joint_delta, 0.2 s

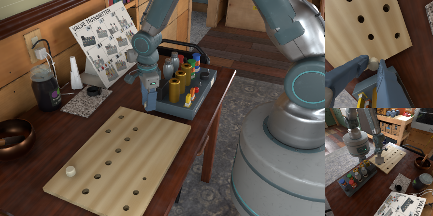R joints -7 36 117 -7 23 135, 523 48 96, 7 -4 -100, 84 -53 8, 27. Torso joints 184. Camera -32 693 696, 48 -64 -59, -80 -60 0

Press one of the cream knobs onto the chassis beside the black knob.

R529434509517556448474
